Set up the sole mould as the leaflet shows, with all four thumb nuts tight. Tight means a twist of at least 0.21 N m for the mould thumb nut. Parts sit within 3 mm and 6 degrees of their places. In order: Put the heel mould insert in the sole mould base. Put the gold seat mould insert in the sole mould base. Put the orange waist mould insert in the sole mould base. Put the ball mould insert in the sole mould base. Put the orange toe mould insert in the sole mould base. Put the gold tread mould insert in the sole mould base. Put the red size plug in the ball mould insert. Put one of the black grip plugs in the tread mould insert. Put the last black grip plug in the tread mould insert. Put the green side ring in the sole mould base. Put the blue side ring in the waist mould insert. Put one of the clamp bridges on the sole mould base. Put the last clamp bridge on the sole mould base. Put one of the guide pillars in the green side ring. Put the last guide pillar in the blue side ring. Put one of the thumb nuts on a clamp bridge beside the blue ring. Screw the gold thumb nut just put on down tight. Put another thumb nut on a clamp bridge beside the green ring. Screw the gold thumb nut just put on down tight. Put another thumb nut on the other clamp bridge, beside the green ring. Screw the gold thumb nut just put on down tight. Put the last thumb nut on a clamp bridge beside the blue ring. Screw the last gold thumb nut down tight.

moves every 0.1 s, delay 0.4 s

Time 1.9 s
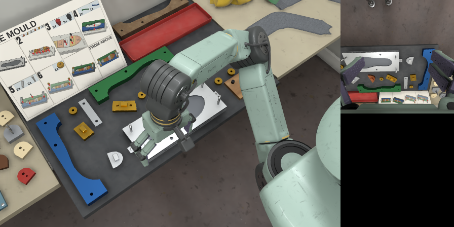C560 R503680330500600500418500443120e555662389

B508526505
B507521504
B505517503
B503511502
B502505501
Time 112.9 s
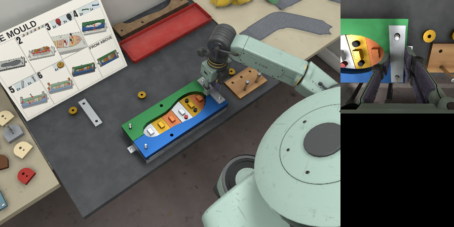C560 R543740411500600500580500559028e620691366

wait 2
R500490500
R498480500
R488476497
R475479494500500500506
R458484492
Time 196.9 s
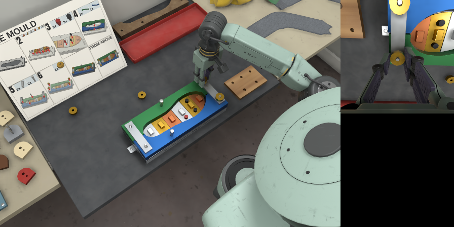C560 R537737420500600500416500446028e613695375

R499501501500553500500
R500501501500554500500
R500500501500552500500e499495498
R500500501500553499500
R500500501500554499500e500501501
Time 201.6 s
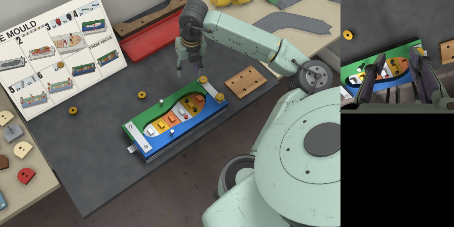C560 R520724418500600500593500537048e600684381

R466515495500451501500e473512514
R465518496500450501500e473503510
R467518496500452500500e474505509
R471517496500457500500e476511509
R476519496500464501500
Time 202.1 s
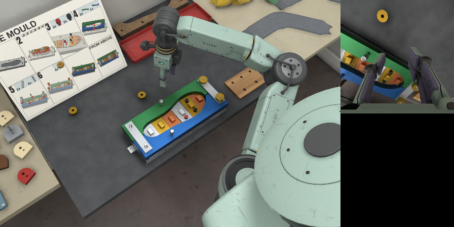C560 R503729416500600500536500593048e586688390

R480519498501471501500
R488517499500482500500
R494514500500491500500
R498508500500496501500
hold
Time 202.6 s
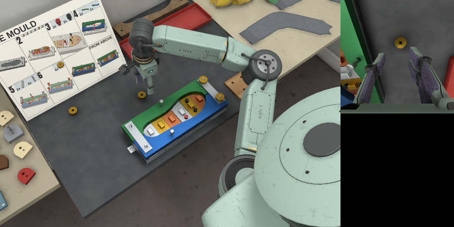C560 R485739414500600500446500584048e572693396

hold
hold
hold
R500507500
R500513500
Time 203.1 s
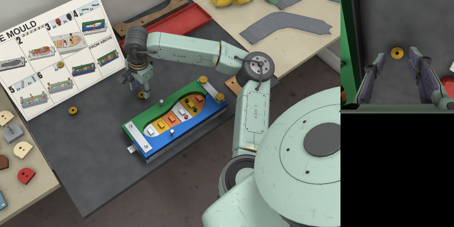C560 R481745414500600500431500572048e569697397

R500516501
R500515501
R500510500
R500505499500500500467
R500502499
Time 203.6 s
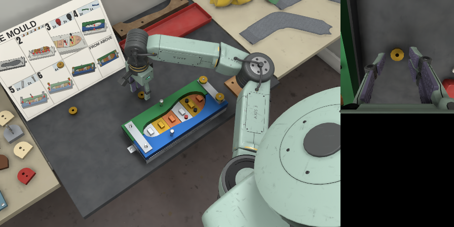C560 R481749414500600500431500573048e570698397

R500501500
hold
hold
hold
hold
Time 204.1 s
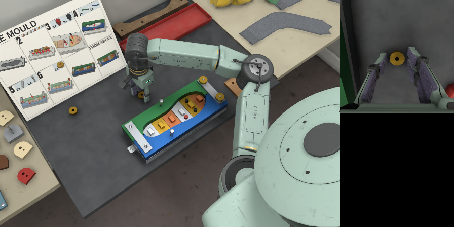C560 R481753414500600500431500573038e570701398

hold
R500499500
R500494500
R500488499
R500483499
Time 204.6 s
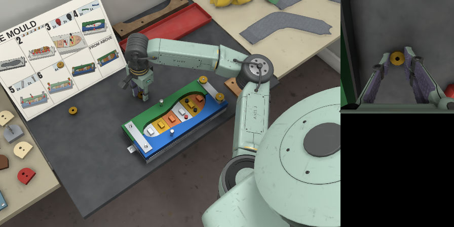C560 R481753414500600500431500573028e570701398

R500480500
R500482501
R500488500
R500494500
R500498500
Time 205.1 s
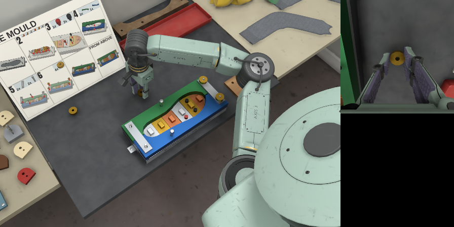C560 R481747413500600500431500573028e570699397

hold
hold
R499494495500491500500
R497488489500481500500
R496484481501469499500e497488498
R496483475500458499500e498482496
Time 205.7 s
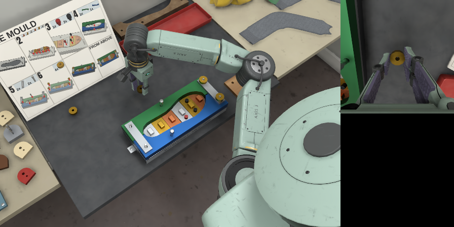C560 R481743414500600500431500573027e569696397

R496483471500452500500
R495484470499449500500e496495499
R495486470499448500500e493490498
R495487469500447499500e492492499
R495488469500448500500e490500501
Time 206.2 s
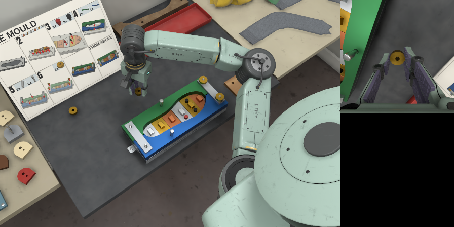C560 R480737406500600500407500536028e568691396

R495491469499448500500e491494499
R495493470499449499500e491493499
R496494473500453500500e488501501
R496499477499460500500e489510504
R498505482499468500500e490512504
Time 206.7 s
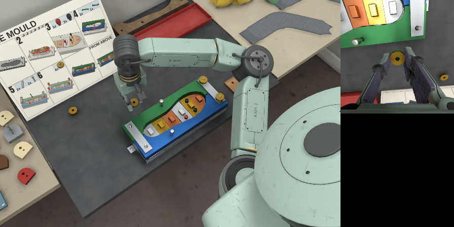C560 R477729389500600501418500443028e565688396

R498509487500479500500
R499511493500489500500
R500507497500495500500
hold
hold
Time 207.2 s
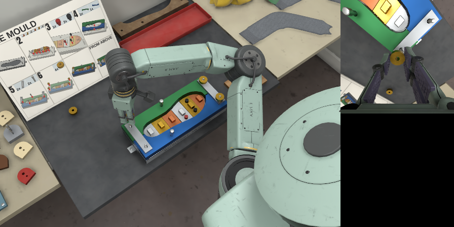C560 R474728376500600500486500401028e559689397

hold
R500503501
R500505500
R500505500
R500503500
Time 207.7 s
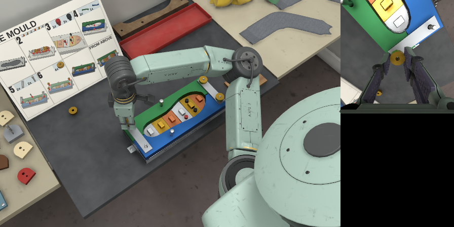C560 R474731374500600500496500400027e558692397

R500502500
R500502500
R500502500
R500502500
hold
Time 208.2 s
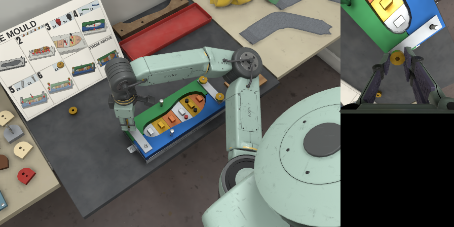C560 R474733374500600500496500400027e559693398

hold
hold
R500504500
R501507500500504500500
R500507500500524500500
R500504500500546500500
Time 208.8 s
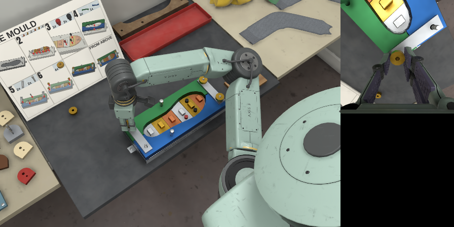C560 R474734374500600500496500400027e559693398

R501501500499556500500
R501501500500557500500e506478493
R501501500500557500500
R501501499500558500500
R501501500500558500500e502493497
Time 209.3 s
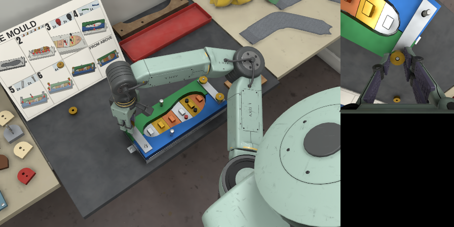C560 R474736374500600500461500408028e560691397

R501501500499558500500e501500500
R500501500499558500500e500502501
R500501500500558500500e500500500
R500500499500559500500e500500500
R500500499500559500500e500503501
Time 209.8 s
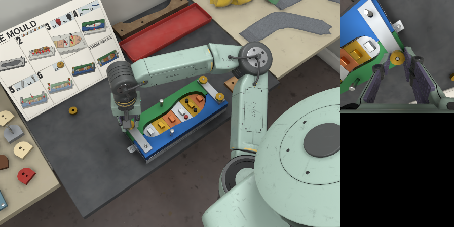C560 R474736374500600500400500502027e562682394

R500501500500557500500e499501500
R500501500500557500500e499500500
R500501500500559500500e498498499
R500500500500559500500e499505502
R500500500500559500500e500500500
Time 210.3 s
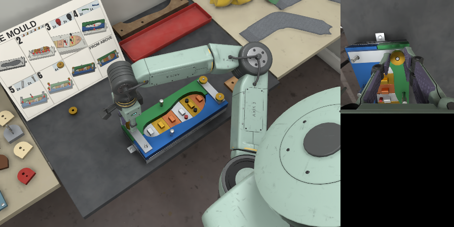C560 R474736374500600500455500589027e563682394

R500500500500559500500e499500500
R500501500500559500500e500496498
R500501500500557500500e499500500
R500501500500558500500e500497499
R500501501500558500500e500501501
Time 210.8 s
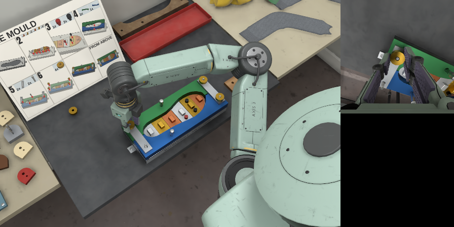C560 R474736374500600500559500581027e562682394

R501501501500558500500e500501500
R501501501500558500500e500504501
R501501500500559500500
R501501500500551500514e503488495
R502500500500509500512
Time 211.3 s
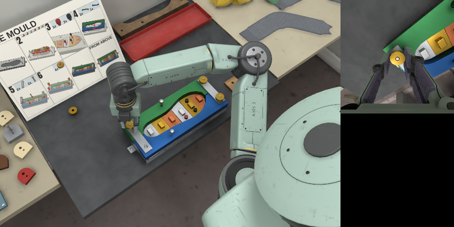C560 R474736374500600500600500496027e562681394

R501498501500465500500
R500498501500444500500
R499499500500441500500
R500500500500440500500e493524508
R500500500500440500500
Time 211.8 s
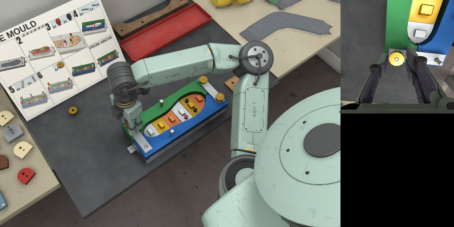C560 R474736374500600500568500427036e563680393

R500501500500441500500e497504501
R500501499501440500500e499497499
R500500499501441500500e500497499
R500500500500441500500
R500499501500441500500e500500500
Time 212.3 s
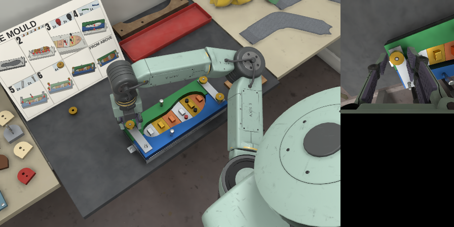C560 R474736374500600500593501537040e560692397

R500499500500440500500e500499500
R501500500500441499500e501495499
R500501500500440500500e499501500
R500500500500440500500e501497499
R500500499500440500500
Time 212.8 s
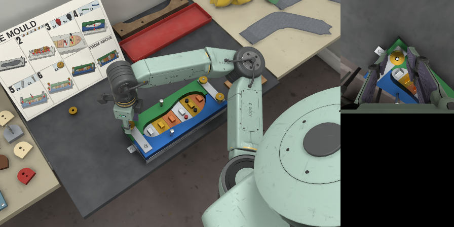C560 R474736374500600500508500600040e560691397

R500500500500439500500e500500500
R500501500500441500500e500500500
R500500501500441500500e501496499
R500500500500441500500e499500500
R500500501500440500500e500497499
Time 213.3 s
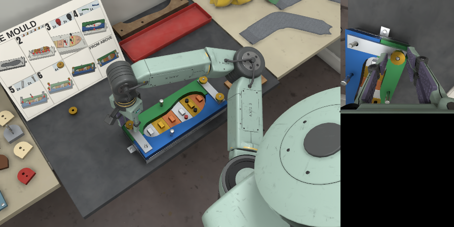C560 R474736373500600500414500551040e560692397

R500500500500440500500e499501500
R500500500500441500500e499501500
R500500500500441500475e499500500
R500500500501440500500
R500500500500445500500
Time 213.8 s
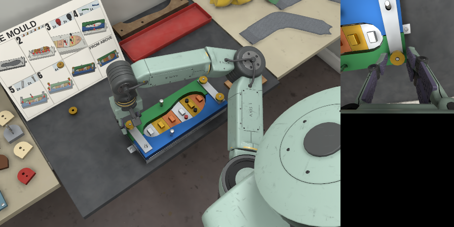C560 R474736374500600500411500455040e560691397

R500500500500465500500
R500500500500488500500
hold
hold
hold
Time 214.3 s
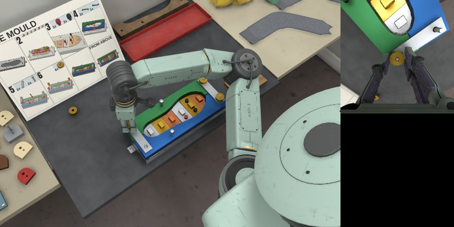C560 R474736374500600500506500400029e559695398

hold
R501501500500526499500
R501501500500550499500e506480495
R501501500500559500500
R501501499500560500500
R502501499500561500500
